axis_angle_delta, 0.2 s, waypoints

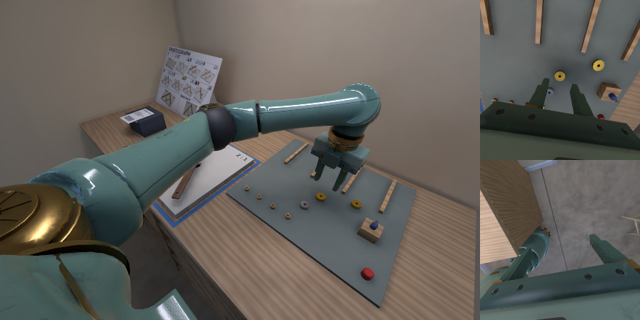R 381 -469 1098, 0 0 -100, 0 -100 0, 110. L 589 145 933, 0 0 -100, -4 -100 0, 42. Base. Camera 160 59 1309, 56 53 -63, 69 -73 0

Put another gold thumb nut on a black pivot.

right position: 0.0 0.0 0.0
left position: 0.0 0.0 -0.6; rotation: 0.03 0.04 -1.00 0.5
base: 0.0 0.0 0.0
